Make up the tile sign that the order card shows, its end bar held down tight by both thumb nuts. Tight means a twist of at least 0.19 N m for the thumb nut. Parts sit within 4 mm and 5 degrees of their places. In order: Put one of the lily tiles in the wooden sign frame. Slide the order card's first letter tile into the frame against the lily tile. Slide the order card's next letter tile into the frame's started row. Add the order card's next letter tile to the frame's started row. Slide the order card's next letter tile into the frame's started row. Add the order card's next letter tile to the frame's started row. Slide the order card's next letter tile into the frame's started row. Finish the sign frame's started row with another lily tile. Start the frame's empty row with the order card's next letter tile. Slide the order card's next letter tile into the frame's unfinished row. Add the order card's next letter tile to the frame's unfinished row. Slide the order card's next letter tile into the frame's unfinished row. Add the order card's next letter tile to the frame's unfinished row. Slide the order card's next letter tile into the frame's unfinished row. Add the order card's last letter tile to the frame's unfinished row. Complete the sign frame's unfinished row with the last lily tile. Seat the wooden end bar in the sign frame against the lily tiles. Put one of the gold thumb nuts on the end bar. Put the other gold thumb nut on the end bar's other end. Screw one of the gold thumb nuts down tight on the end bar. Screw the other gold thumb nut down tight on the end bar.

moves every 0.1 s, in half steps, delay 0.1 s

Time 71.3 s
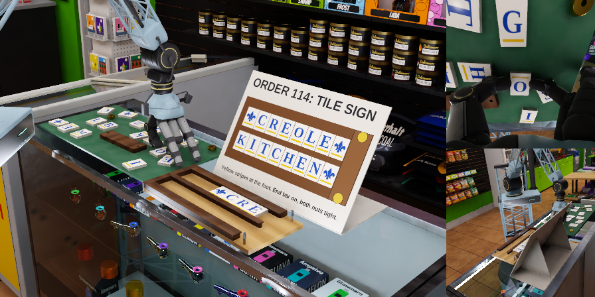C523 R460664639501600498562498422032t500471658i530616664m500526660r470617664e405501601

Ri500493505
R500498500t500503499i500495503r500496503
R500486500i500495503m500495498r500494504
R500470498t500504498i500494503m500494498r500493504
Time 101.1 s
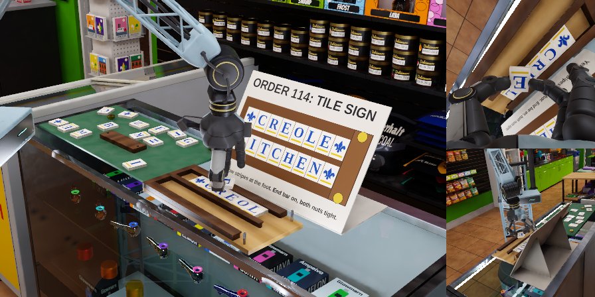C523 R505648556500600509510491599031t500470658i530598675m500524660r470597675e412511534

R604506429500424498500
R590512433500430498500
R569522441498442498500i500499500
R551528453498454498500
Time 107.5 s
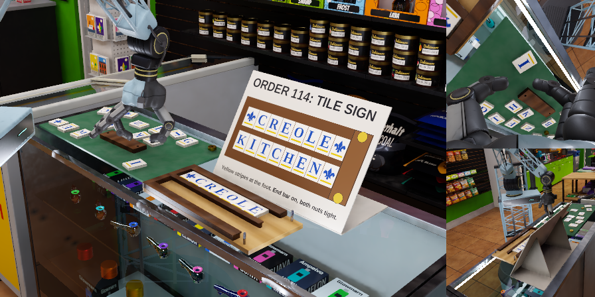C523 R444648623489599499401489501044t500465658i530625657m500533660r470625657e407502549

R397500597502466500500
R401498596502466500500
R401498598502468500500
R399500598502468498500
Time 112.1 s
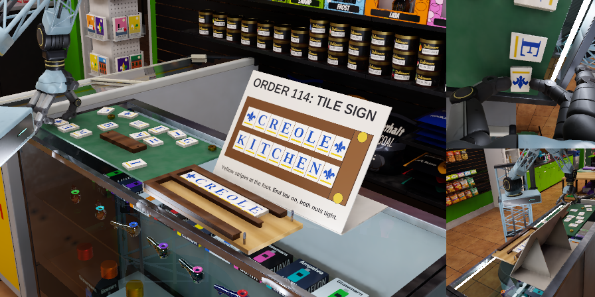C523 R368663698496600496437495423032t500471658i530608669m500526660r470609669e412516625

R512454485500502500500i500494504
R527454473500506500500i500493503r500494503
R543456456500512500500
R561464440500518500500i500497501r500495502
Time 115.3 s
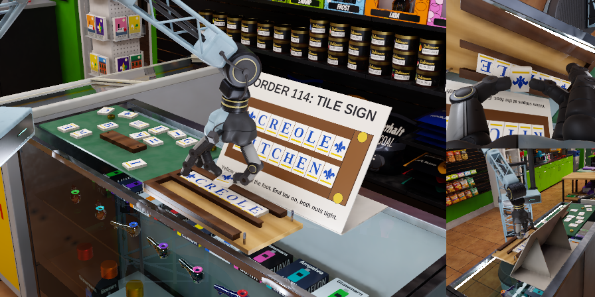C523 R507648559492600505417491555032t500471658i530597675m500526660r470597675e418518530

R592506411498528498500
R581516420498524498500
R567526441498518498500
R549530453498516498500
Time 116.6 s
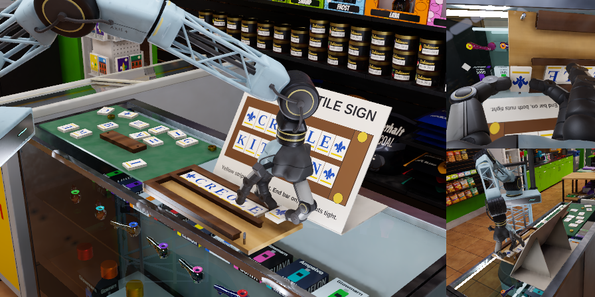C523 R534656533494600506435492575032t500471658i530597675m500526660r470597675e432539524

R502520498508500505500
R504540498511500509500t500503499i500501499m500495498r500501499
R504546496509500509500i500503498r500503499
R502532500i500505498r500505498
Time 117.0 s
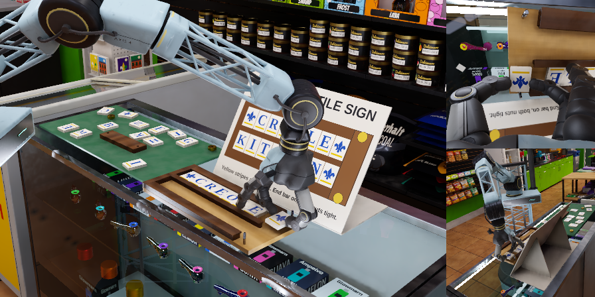C523 R534661532490599511435485575032t500471658i530598675m500526660r470598675e434544522

R495516506t500502499i500504498r500504498
R493512509i500503498m500496498r500503499
R486510517i500502499r500502499
R479508524i500502499r500501499
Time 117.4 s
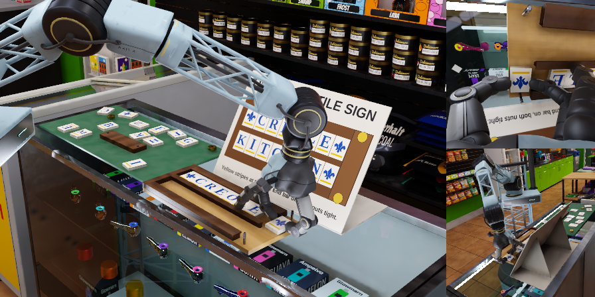C523 R533663533489599513436483575032t500471657i530605671m500526660r470606671e436547521

R484506518
Ri500501500r500501500
hold
hold
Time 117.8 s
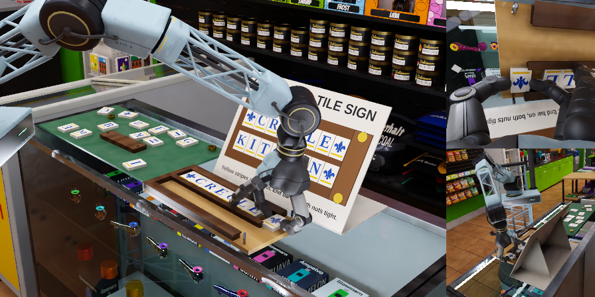C523 R532663535489599512435484575032t500471657i530608670m500526660r470608669e435545521

hold
R495502506500500500500t500501500m500498499r500500499
R493500509t500500499i500499500m500500501r500499500
R491498513500500500500t500499500i500500499m500501500r500501500
R486496517500500500500i500501500r500499501
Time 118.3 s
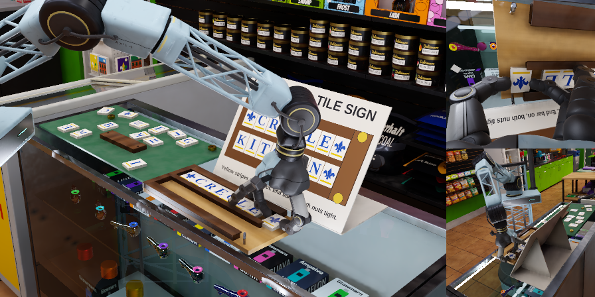C523 R531663536489599513436483575032t500471657i530608670m500527661r470608669e434544521

R477496526t500498500i500501500m500502499r500499500
R470496533t500498500m500502500r500499500
R470498533t500495500m500505500
R477500526t500496501
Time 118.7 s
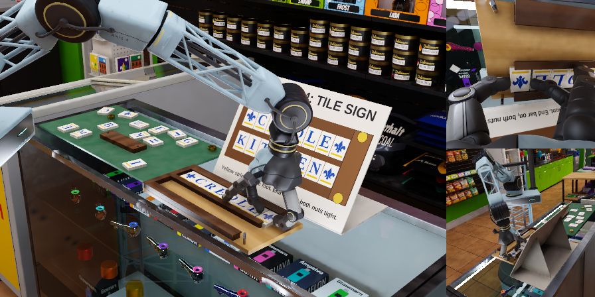C523 R527663541489599513436483575036t500469657i530608670m500528660r470607670e432540522

R486500515t500497500
R491502509502498502500
hold
Rt500504499
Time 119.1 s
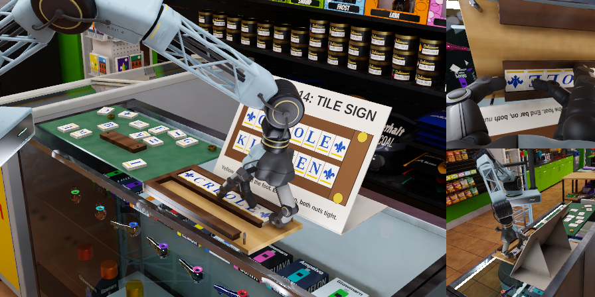C523 R524662544489599512435484574048t500461658i530608670m500532660r470608669e431538523

Rt500505499
Rt500506499
Rt500507499
Rt500508499
R495504506t500509499
R495496506
R495482508t500509498
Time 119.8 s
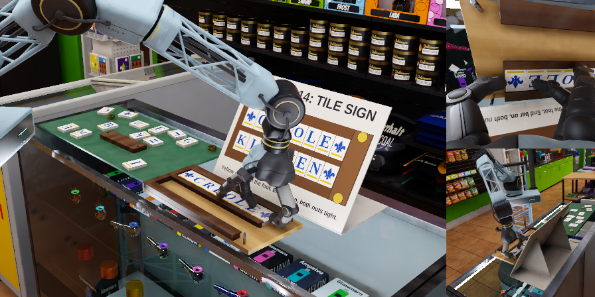C523 R525662544489599513435483574047t500462658i530608670m500532660r470608669e431538523

R491468511502504500500t500510498
R482454516500508500500t500511497
R465450522500518500500t500506498i500504497r500504498
R448454531500532500500t500498501i500510493r500510493
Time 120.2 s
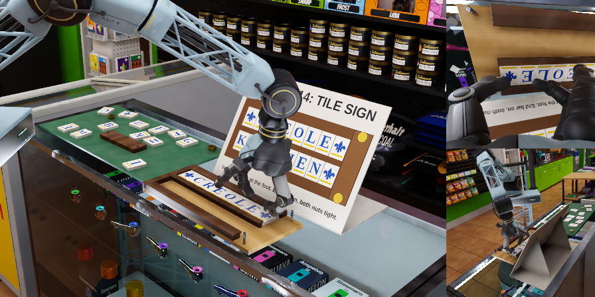C523 R521654547490599513440483578039t500470656i530609669m500532660r470609669e427531525

R429466545498548500500t500495501i500512491r500512491
R411472561498562500500i500511491r500510492
R397482575498574500500r500507494
R388492583498582500500r500504496
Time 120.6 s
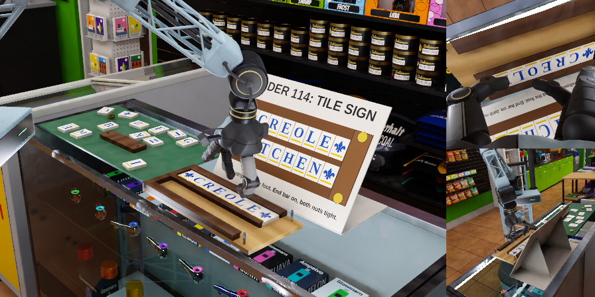C523 R507649557495599515469484594043t500466657i530619662m500532660r470621660e418518530

R388498588498584500500i500505496r500503498
R391498593498584502500
R400498590498580502500i500505496r500501499
R411498583500572502500i500504496
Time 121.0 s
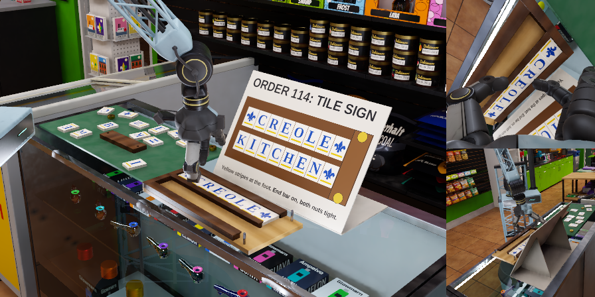C523 R486649574504599513527486595043t500466657i530621660m500532660r470625657e403500547

R421500578500566502500
R432500571500560502500
R442500568498554502500
R447498565498548502500
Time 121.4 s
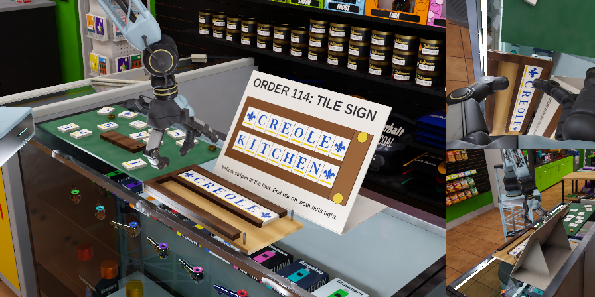C523 R470649590509599510567486573043t500466657i530624657m500532660r470624657e393491564

R451498563500546502500
R453500561500546502500e475490544
R457500562500544502500e480492534
R459500562500544502500e482494534
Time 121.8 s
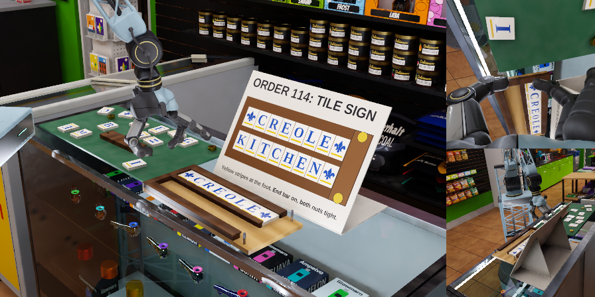C523 R461649603511599506587488547043t500466657i530625657m500532660r470624657e387488576

R461498562500544502500
R461500562500544502500
R465500565500544502500
R467500567500544502500
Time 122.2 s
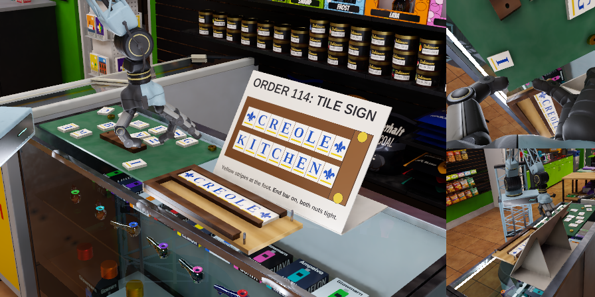C523 R453649615511599502598489518043t500466657i530625657m500532660r470624657e383487584

R468500569500546502500
R468500573500548502500
R470500577500550502500
R469500579500550502500
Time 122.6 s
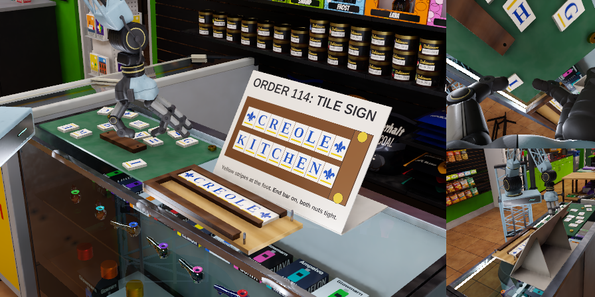C523 R446648630510600499598490485043t500466657i530625657m500532660r470624657e380487594

R472502588500554502500
R473504598500560502500
R477510604502564502500
R478518606502564500500
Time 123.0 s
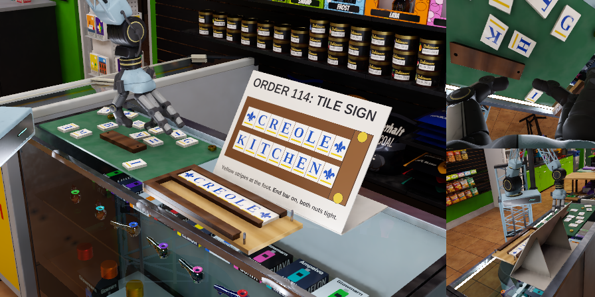C523 R441649648507600495585491448043t500466657i530625657m500532660r470624657e379489605

R484526597502558500500
R489532581502548500500
R494532558502536500500
R496526534502524500500
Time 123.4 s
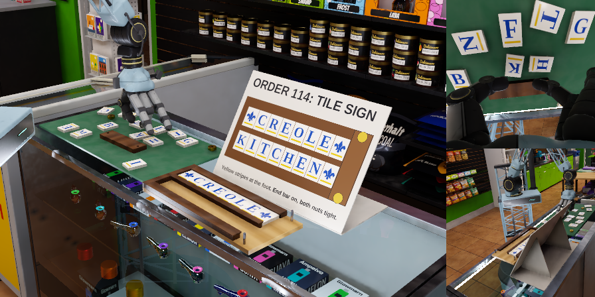C523 R438655666504600494559492420043t500466657i530625657m500532660r470624657e380494621

R498518520502512500500
hold
hold
hold
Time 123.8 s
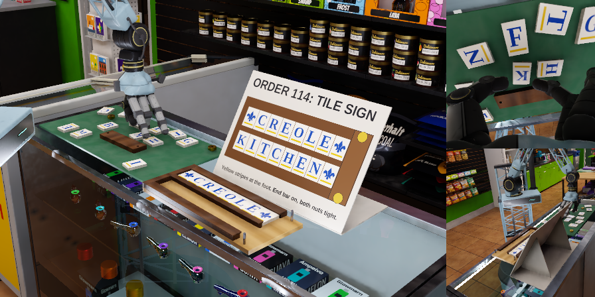C523 R437658670504600494552493415043t500466657i530625657m500532660r470624657e382497626

R498500498500500500500
hold
R500500500
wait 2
R504518498
R508536499
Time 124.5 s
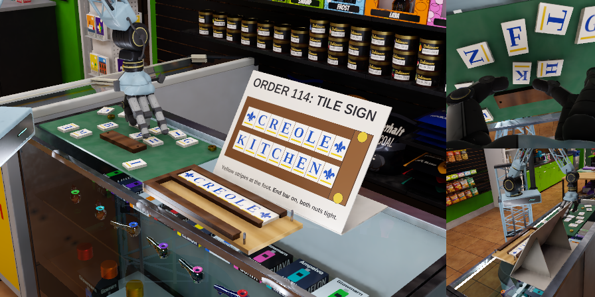C523 R437658670504600494552493415043t500466657i530625657m500532660r470624657e382498627

R508538499
R504524500
hold
hold
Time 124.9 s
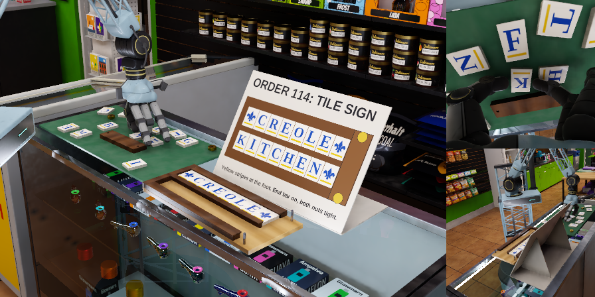C523 R438664670503600494552493415043t500466657i530625657m500532660r470624657e385501630

R500500500
Rt500503501m500498500
Rt500506501m500495500
Rt500506500m500495500
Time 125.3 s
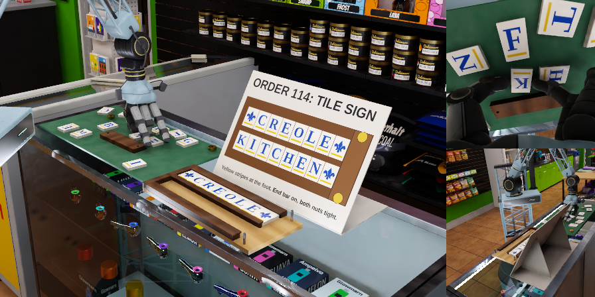C523 R438664670504600494552493415041t500467658i530625657m500531660r470624657e385501630

Rt500505500m500495500
Rm500499500
Rt500498500m500499500
Rt500500499i500496504m500496498r500496503
Ri500493506r500494505
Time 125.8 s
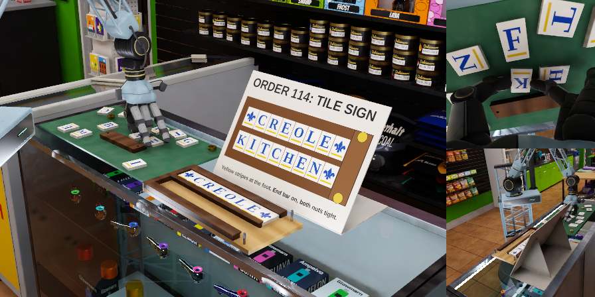C523 R438664670504600494552493415034t500471658i530625657m500528660r470624657e385501630

Rt500501499i500493506m500496499r500494505
Rt500502499i500493505r500495504
Ri500493505r500494505
Ri500493505r500494505
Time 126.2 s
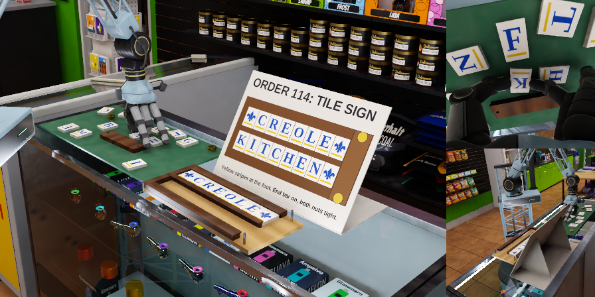C523 R438664670504600494552493415032t500471658i530616664m500526660r470617662e385501630

Ri500493505r500494505
Rr500494504
R500492500t500502499i500495503m500495498r500495503
R500478500i500495503m500494498r500495503
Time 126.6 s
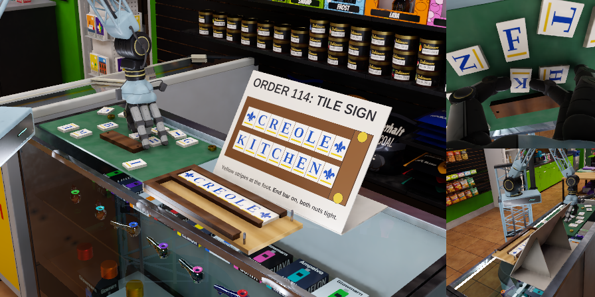C523 R438664670504600494552493415032t500471657i530609669m500526660r470610668e385501630

R501462494500496500500t500503499i500494503r500493504
R504454482500492500500i500493504r500492504
R512452463500482500500i500494503r500493504
R518456442500470500500i500495502r500495503
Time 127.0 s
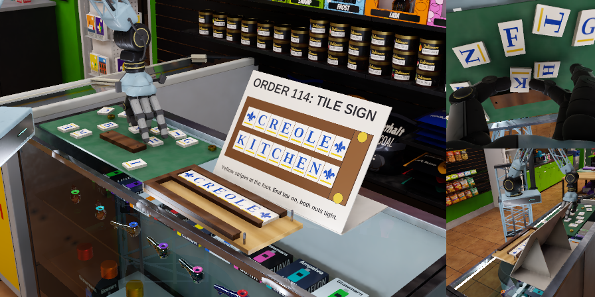C523 R439657668504600494555493417032t500470658i530602673m500526660r470602673e382497625

R525462420500458500500
R530472405500448502500
R535480397500442502500
R537488401500442500500
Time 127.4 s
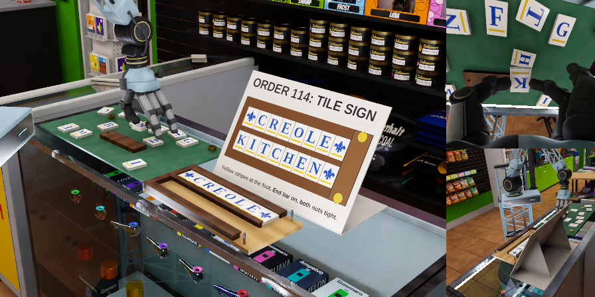C523 R444650652506600496578493438032t500470658i530598674m500526660r470599675e381492612

R534492405498444500500
R534496409498448500500
R536498411500448500500
R537500414500450500500
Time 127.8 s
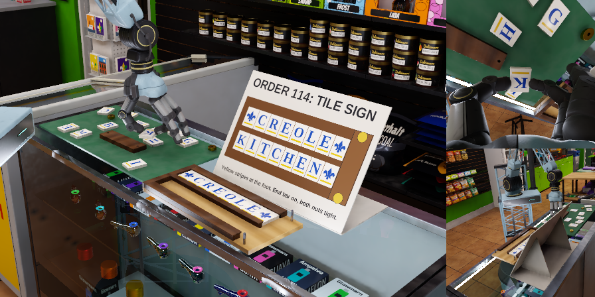C523 R452649633507600498596493473032t500470658i530598674m500526660r470599675e384489599

R535500415500450500500
R537500418500450500500
R539500418500450500500
R539500418500450500500
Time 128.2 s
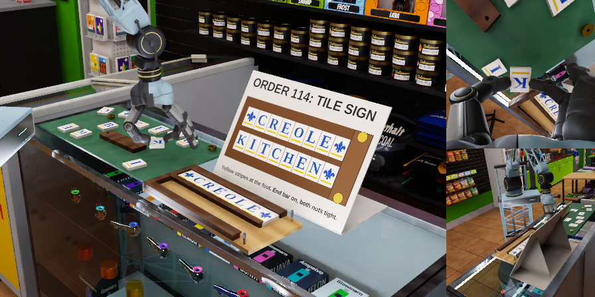C523 R459648616508600501599492508032t500470658i530598674m500526660r470599675e387489588

R541500420500450500500
R543500420500450500500
R543500418500450500500
R545500416500448500500
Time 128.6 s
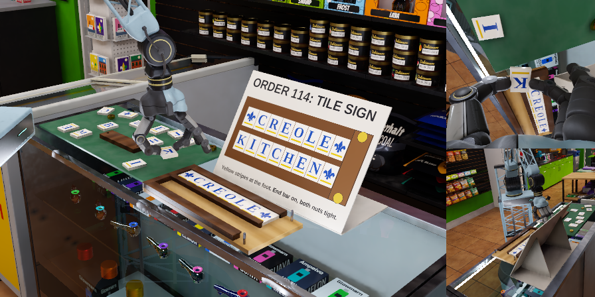C523 R467649599507600504590492542032t500470658i530598674m500526660r470599675e391490576

R547498415500446498500e524518424
R552500413500444498500e527522420
R556500406500440500500i500499501r500499500e529526417
R563500400500436500500e531532415
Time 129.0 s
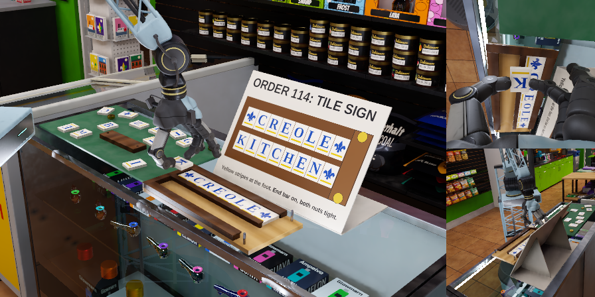C523 R477649582505600506567492573032t500470658i530598674m500526660r470598675e396493562

R567500397500432500500e534538411
R572502391500428500500e536548407
R579500388502424500500e537556403
R583500384502422498500
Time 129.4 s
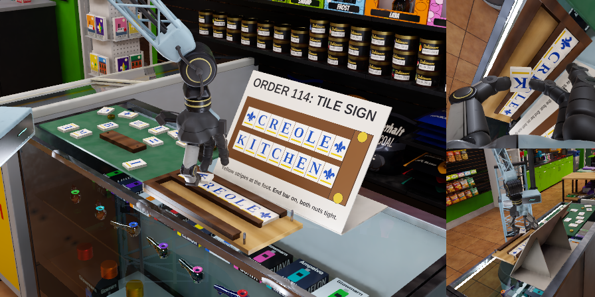C523 R491649560502600508525492597032t500470658i530597675m500526660r470597675e403501544

R585500386500422498500
R586502391500424498500
R583506400500428500500
R576514410500436500500
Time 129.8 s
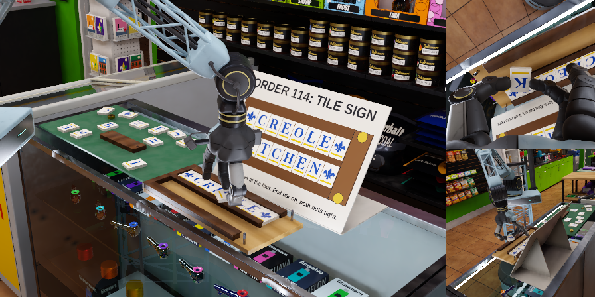C523 R508648538497600509471491595032t500470658i530597675m500526660r470597675e411515525

R564522428498446498500
R550530447498458498500
R534530465498470498500
R520526480498484498500
